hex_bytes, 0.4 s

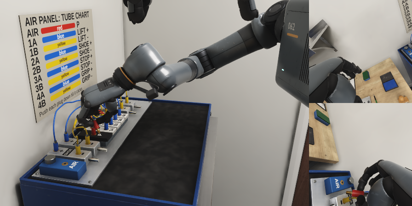R -164 317 683, -29 93 22, -88 -17 -44, 0, tips 17 33 107, 25 56 109, 6 45 64, -13 42 57. L 42 11 320, 0 100 0, 100 0 -1, 96, tips 17 13 122, 29 -106 123, 6 -107 125, -18 -107 121. Base. Camera 453, 0 35 94, 100 0 0

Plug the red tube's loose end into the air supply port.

865B5587F6833F7800FF08048107FD80D7EF7F18008008007FF80E7F2800800800800800800000800800800800800800800800800800800800800800803
